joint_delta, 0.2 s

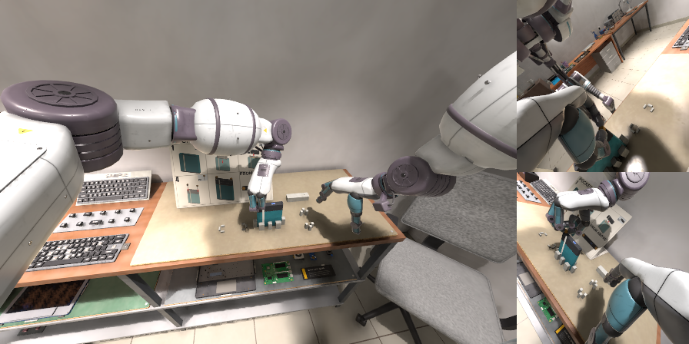R joints 3 147 -23 140 151 20 -24, 492 -368 141, 0 0 -100, 97 23 0, 119, tips 21 -14 152, 30 130 154, 6 130 154. L joints 122 2 -109 80 -52 100 42, 595 -132 131, -1 -2 -100, 86 -51 0, 0, tips 24 -44 133, 27 -71 135, 9 -56 79. Torso joints 473. Camera 204 -23 588, 77 -21 -61, -26 -97 0

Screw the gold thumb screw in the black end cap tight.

R500500501500500501500500t500500500i500500500m500500500 L520470489552370561272500t501493497i501508496m500500500
